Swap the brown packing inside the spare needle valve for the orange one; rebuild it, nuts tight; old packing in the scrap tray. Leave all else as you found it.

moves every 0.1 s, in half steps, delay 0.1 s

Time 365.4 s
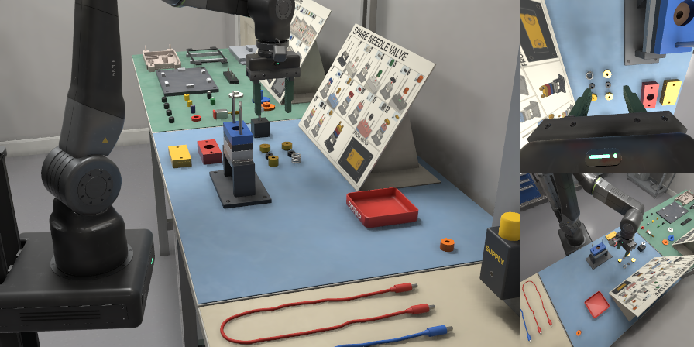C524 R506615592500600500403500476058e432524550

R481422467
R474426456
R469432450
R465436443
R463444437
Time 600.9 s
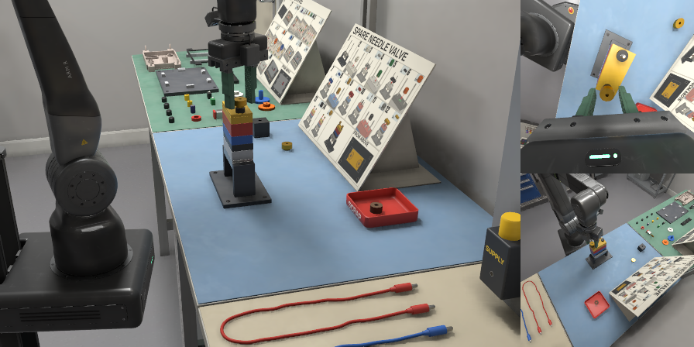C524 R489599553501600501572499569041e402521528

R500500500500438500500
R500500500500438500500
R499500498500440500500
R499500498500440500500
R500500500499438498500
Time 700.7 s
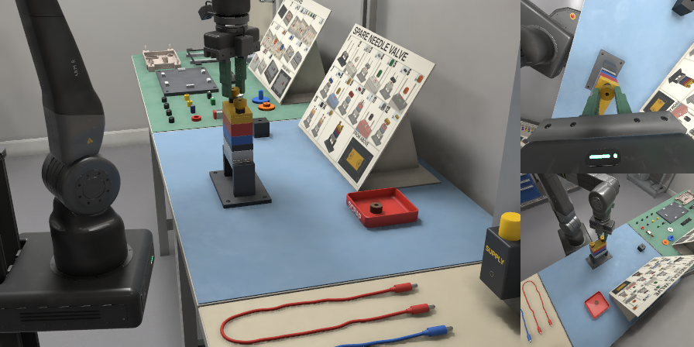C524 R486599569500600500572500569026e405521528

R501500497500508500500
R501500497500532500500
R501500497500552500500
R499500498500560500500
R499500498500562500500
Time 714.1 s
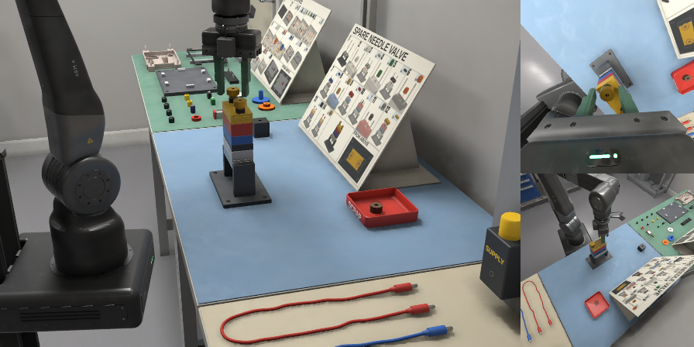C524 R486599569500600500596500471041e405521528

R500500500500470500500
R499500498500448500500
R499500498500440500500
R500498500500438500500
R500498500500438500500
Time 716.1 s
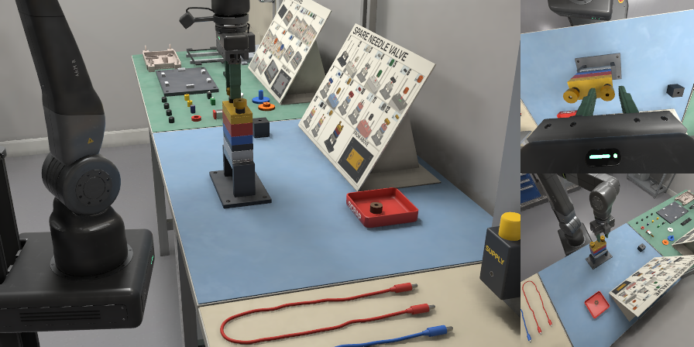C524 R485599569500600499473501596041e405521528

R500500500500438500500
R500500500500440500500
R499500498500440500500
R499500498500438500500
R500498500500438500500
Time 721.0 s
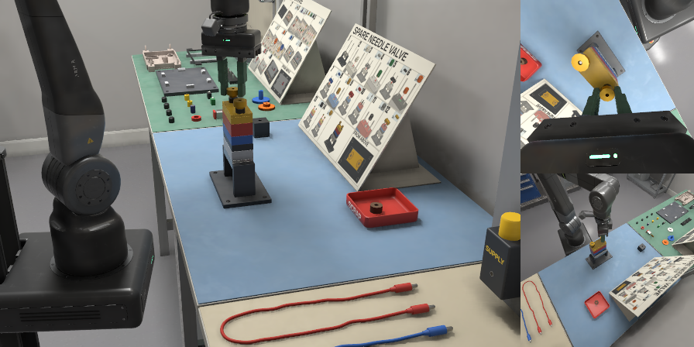C524 R485599569500600499407501536026e405521528

R500498500500578500500
R500498500500580500500
R500498500500580500500
R500498500500578500500
R500498500502578499500
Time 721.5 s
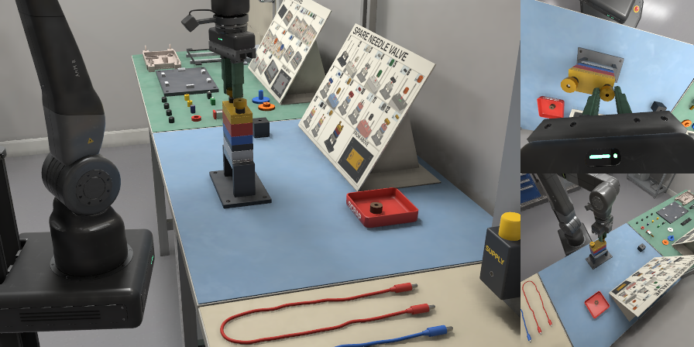C524 R485599569500600499454501589026e405521528

R499498498502580499500
R499498498500580500500
R499498498500580500500
R500498500500580500500
R500498500500580500500
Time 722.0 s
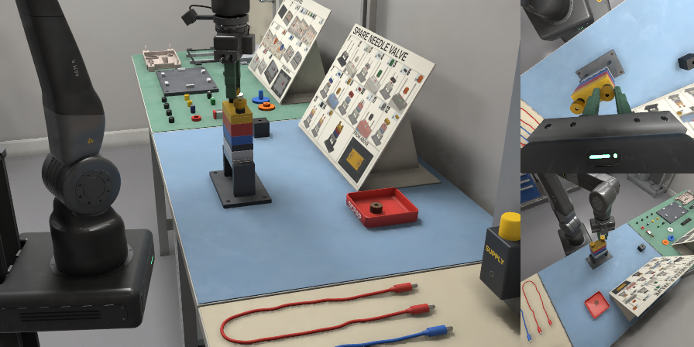C524 R485599569500600500526500596026e405521528

R500498500500580500500
R500498500500578500500
R500498500500578500500
R499498498500580500500
R500498500500580500500
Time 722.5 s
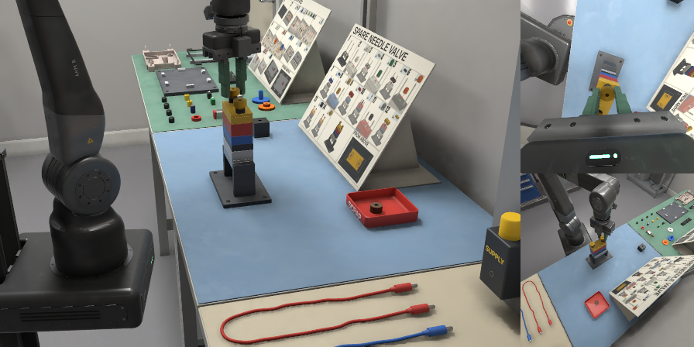C524 R485599569500600500585501553026e406521528

R500498500500580500500
R500498500500580500500
R500498500500580500500
R500498500500570500500
R500498500500540500500
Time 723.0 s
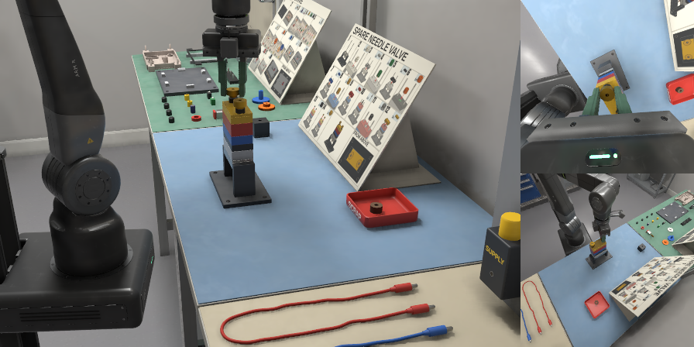C524 R485599569499600500598501481026e406521528

hold
hold
R500500500500500500515
hold
hold
hold
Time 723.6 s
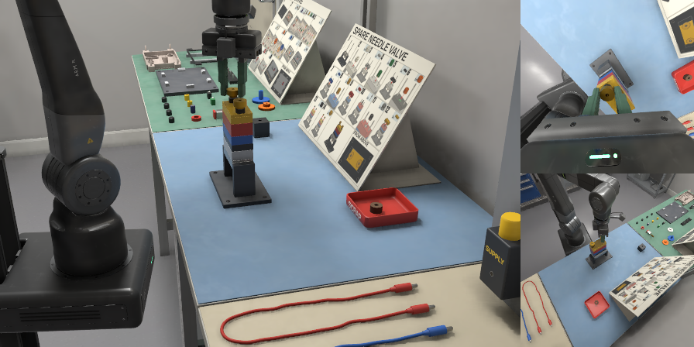C524 R485599569499600500596501470033e406521528

hold
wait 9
R499500498500492500500
R499500498500470500500
R500498500500448500500
R500498500500440500500
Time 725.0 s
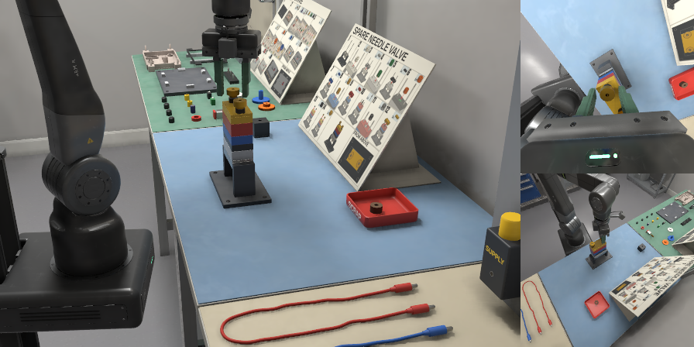C524 R485600569499600500599501485041e405521528

R500500500500438500500
R499500498500438500500
R500500500500438500500
R500500500500438500500
R500500500500438500500
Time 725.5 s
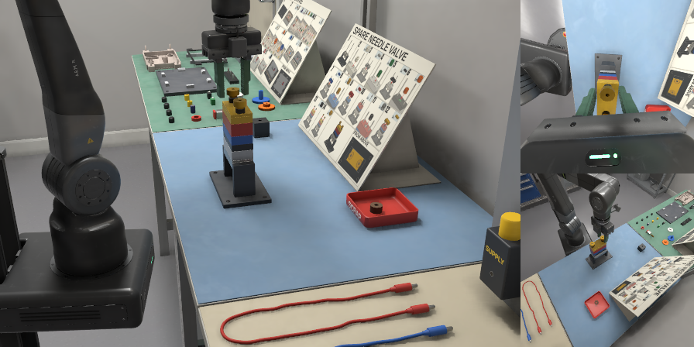C524 R485599569500600499590501543041e405521528

R500500500500440500500
R500500500500440500500
R500500500500438500500
R501498497500438500500
R501498497500438500500
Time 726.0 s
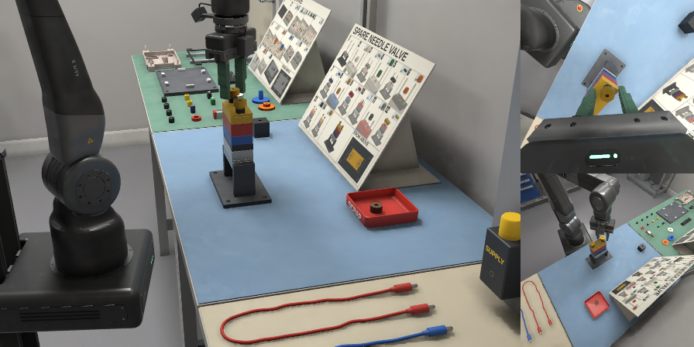C524 R485600569500600499552501585041e405521528

R500500500500438500500
R500500500500438500500
R500500500500440500500
R502500499500440500500
R499500498498438501500
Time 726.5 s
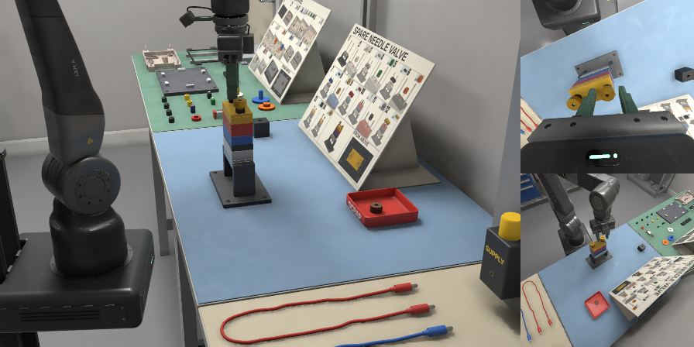C524 R485600569500600499497501600041e405521528

R499500498498438501500
R500500500500438500500
R500498500500438500500
R500498500500440500500
R500500500500440500500
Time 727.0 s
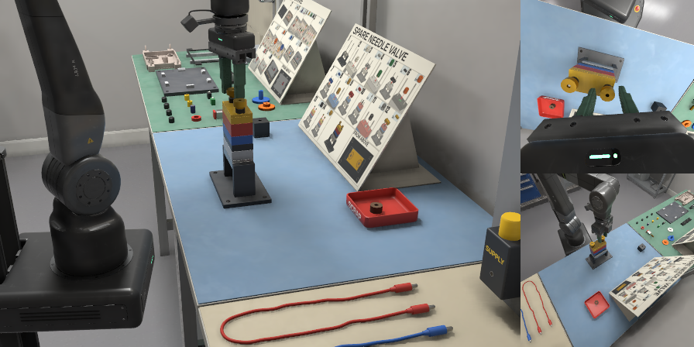C524 R485599569501600499442501582041e405521528

R500500500500438500500
R499500498500438500500
R499500498500438500500
R500500500500446500500
R500500500500470500500
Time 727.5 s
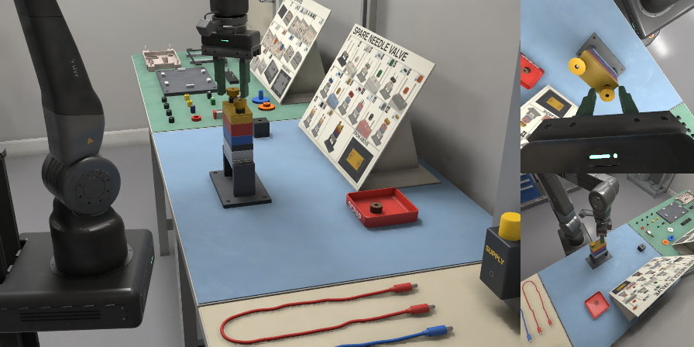C524 R485600569501600500407501537041e405521528

hold
hold
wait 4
R502498499500500500497
hold
R500500500
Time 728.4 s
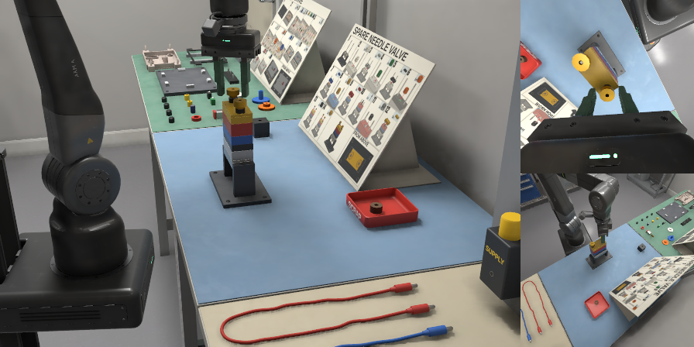C524 R486599569501600500404501530041e405521528

hold
R500500500500500500497
hold
R500500500500500500497
hold
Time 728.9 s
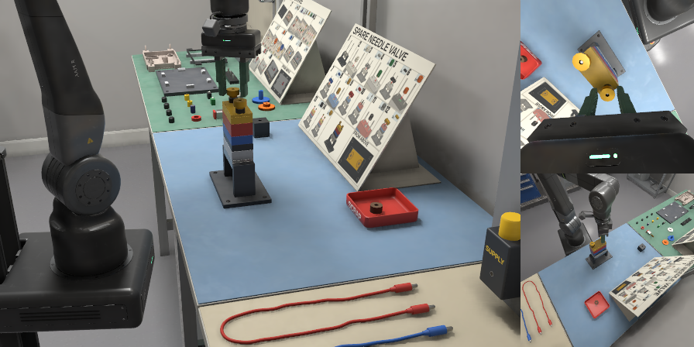C524 R486599569501600500404501530035e405521528

R500500500500500500497
hold
R500500500500500500497
hold
R499498498500500500497
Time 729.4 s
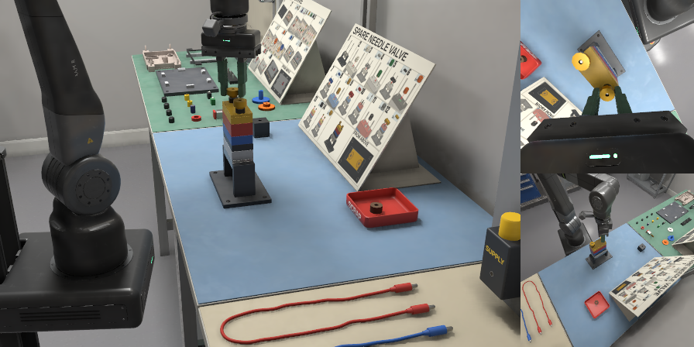C524 R486600569501600499404501530027e405521528

hold
R501498497500500500497
hold
hold
R500498500
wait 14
R500498500500510500500
R500500500500540500500
R502500499500566500500
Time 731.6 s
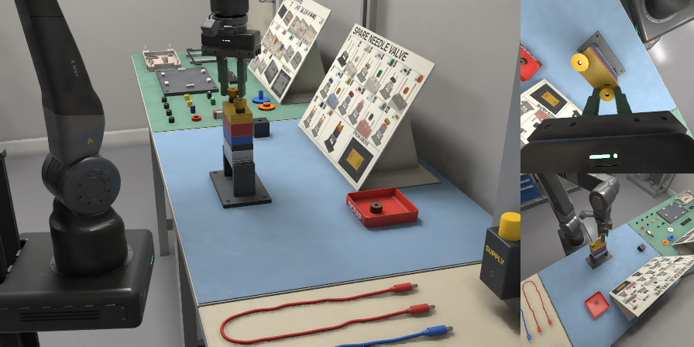C524 R486600569501600499407501536026e405521528

R502500499500578500500
R502500499500580500500
R499500498500580500500
R499500498500578500500
R499500498500578500500
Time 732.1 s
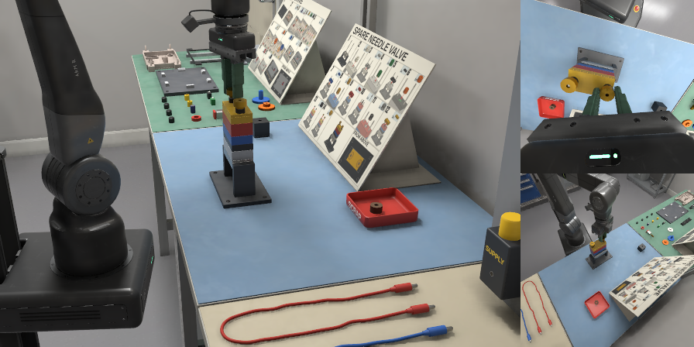C524 R486600569500600499454501589026e406521528

R499500498500580500500
R499500498500580500500
R499498498500580500500
R499498498500580500500
R499498498499580498500
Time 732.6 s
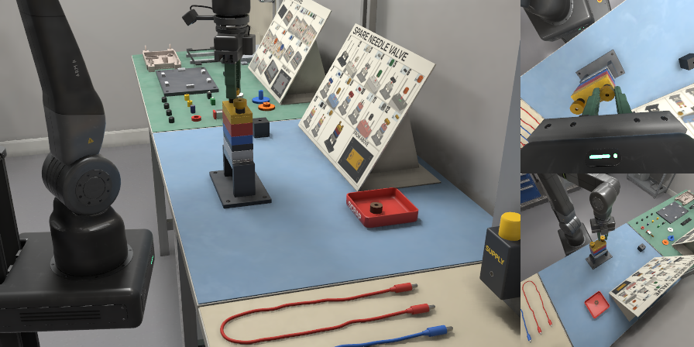C524 R486600569499600499527501596026e406521528

R499498498499580498500
R499498498500578500500
R500498500500578500500
R500498500500580500500
R500498500500580500500
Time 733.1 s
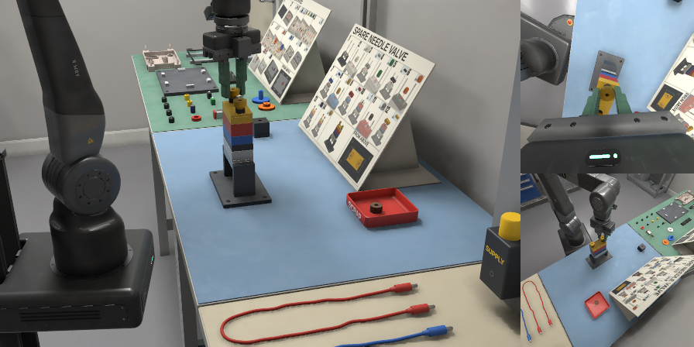C524 R485600569499600499585501553026e406521528

R500498500500580500500
R500498500500580500500
R500498500500580500500
R500498500500570500500
R500498500500540500500
